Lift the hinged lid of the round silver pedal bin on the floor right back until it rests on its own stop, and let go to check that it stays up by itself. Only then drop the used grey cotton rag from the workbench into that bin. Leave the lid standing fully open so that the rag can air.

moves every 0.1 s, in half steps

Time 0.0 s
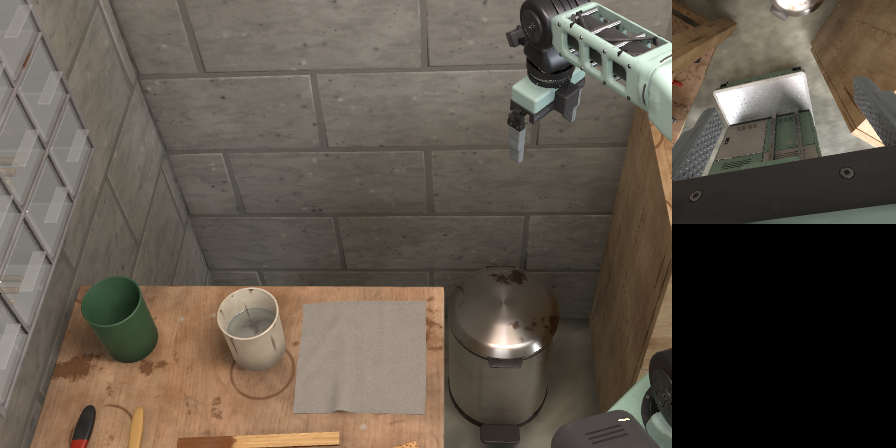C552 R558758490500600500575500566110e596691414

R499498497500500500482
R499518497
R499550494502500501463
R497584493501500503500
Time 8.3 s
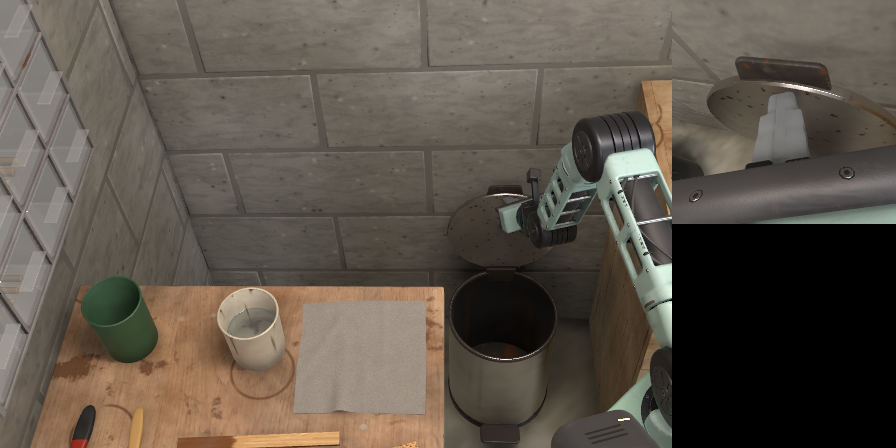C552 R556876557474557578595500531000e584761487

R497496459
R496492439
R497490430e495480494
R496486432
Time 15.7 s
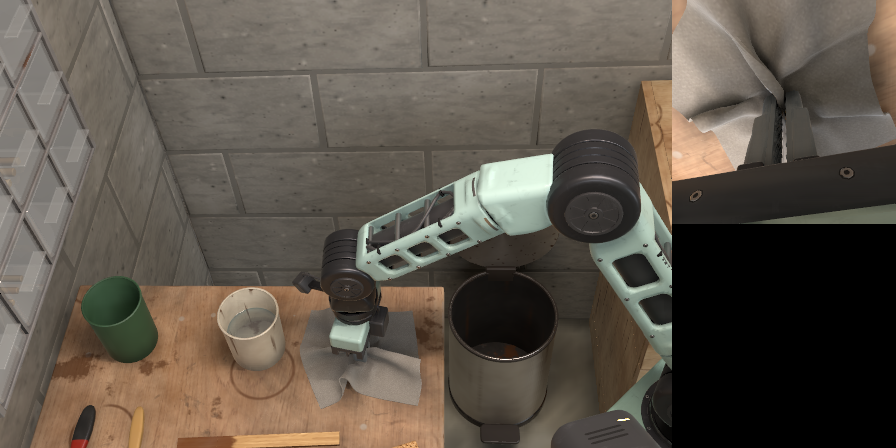C552 R484802422499600500526500597005e559702416

hold
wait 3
R501502498499500497490
hold
R501502498500500500500
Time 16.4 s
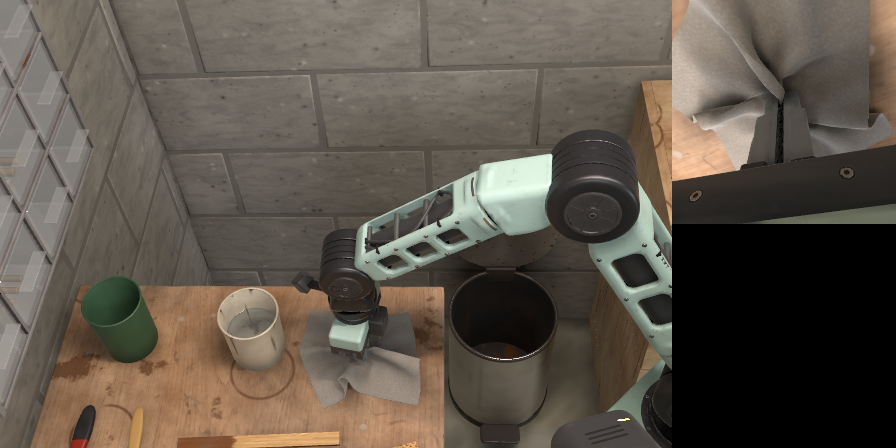C552 R484801422500600500526500597003e558702416

R501500498
R501480498
R501456498
R501428498
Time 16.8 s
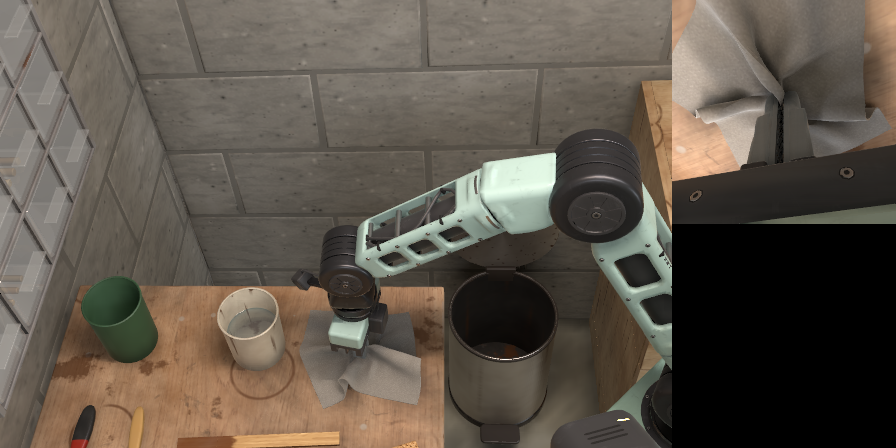C552 R484798422500600500526500597003e560701415

R503412499
R503400502
R505394503
R508394510
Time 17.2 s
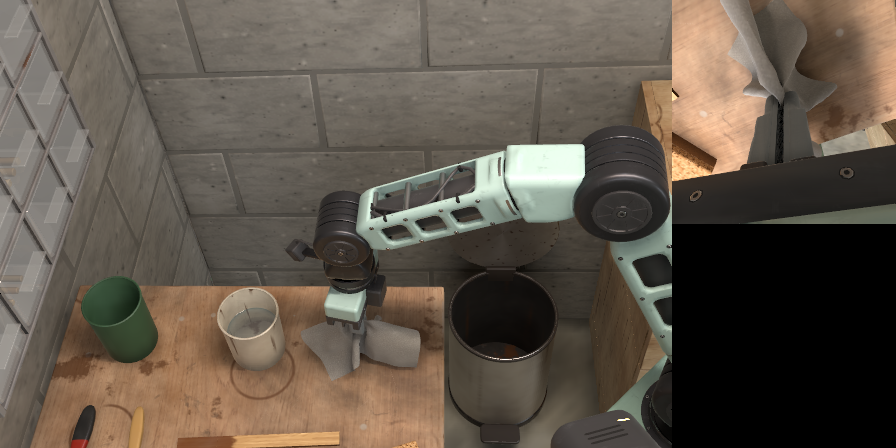C552 R484780423499600500526500597003e566698413

R511402515
R519418525
R522438528
R517464521
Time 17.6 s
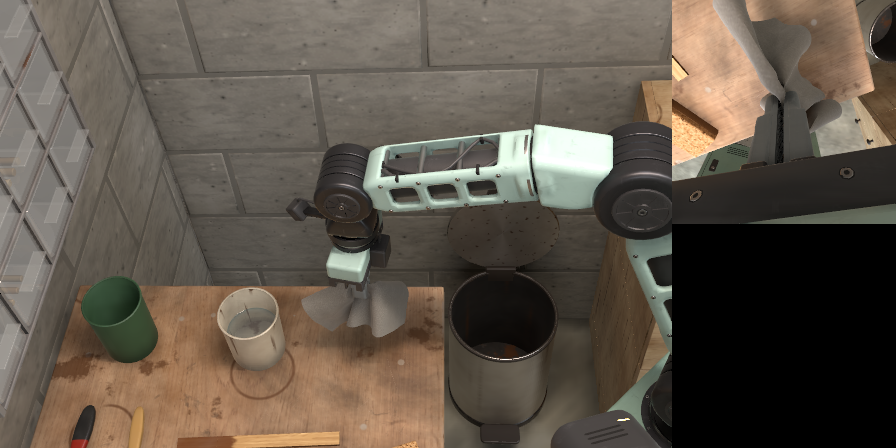C552 R487764427499600500526500597003e571695412

hold
R502498501
hold
R501498498
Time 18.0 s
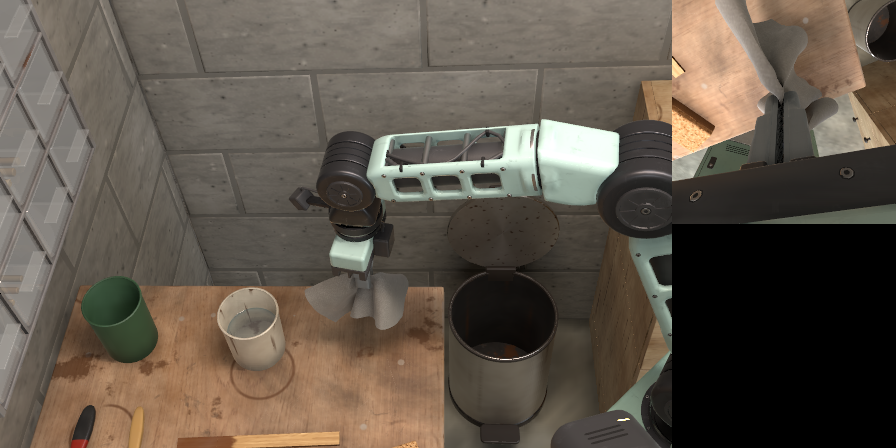C552 R488762429500600500526500597003e571695412

hold
hold
R501498496
hold
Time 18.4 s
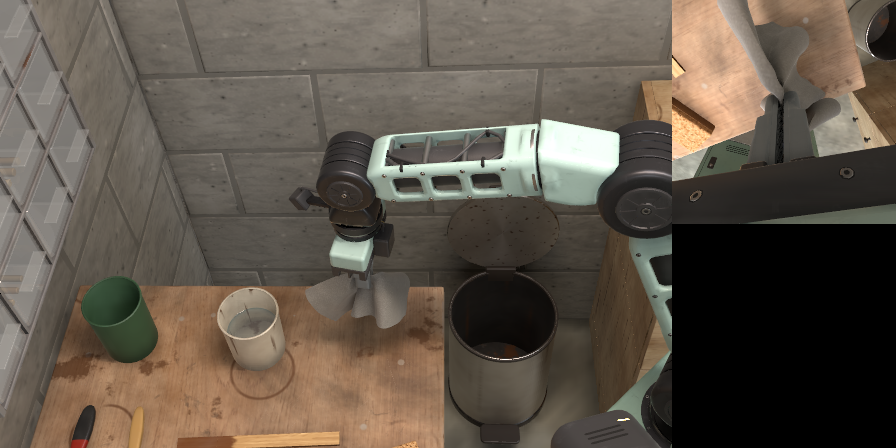C552 R488762428500600500526500597003e571695412

hold
hold
hold
hold
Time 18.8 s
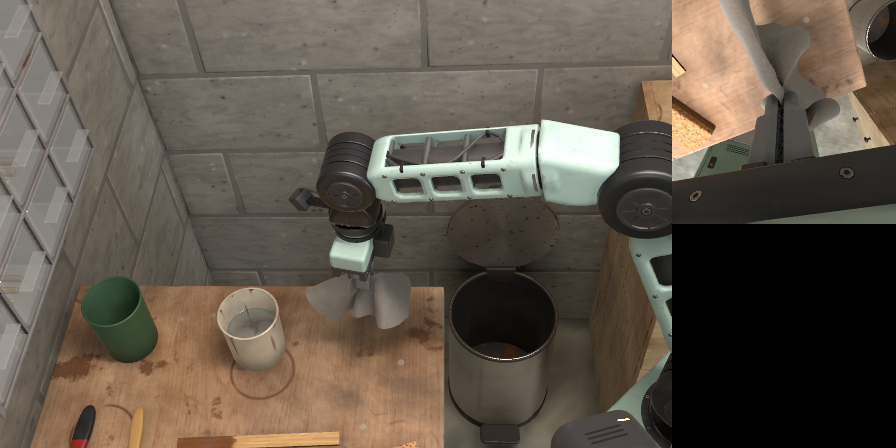C552 R488762428500600500526500597003e572695412

hold
hold
hold
hold
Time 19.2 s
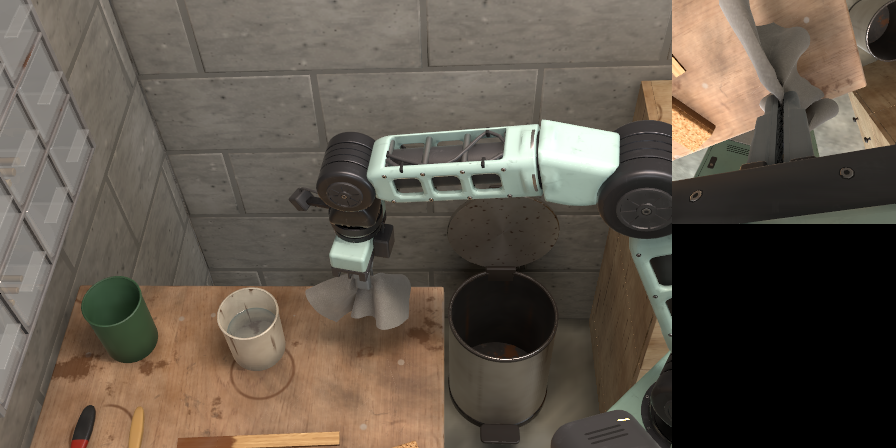C552 R488762428500600500526500597003e572695412

hold
hold
hold
hold
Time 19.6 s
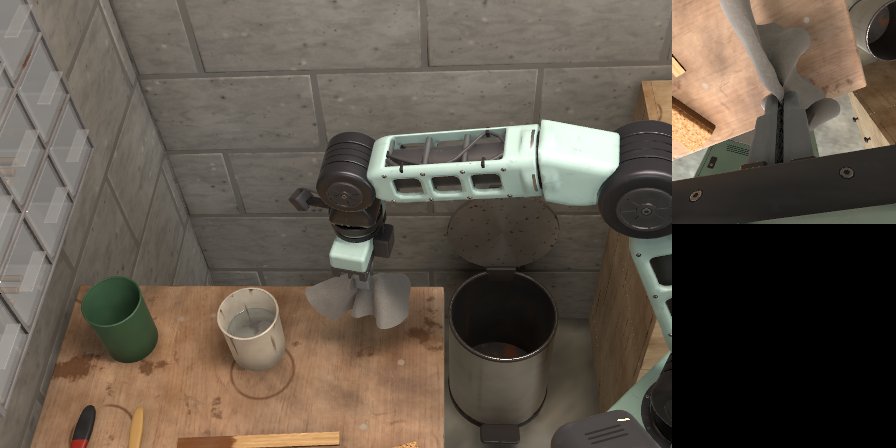C552 R488762428500600500526500597003e571695412

hold
hold
hold
R512496528500506500500
R522492559500514500500
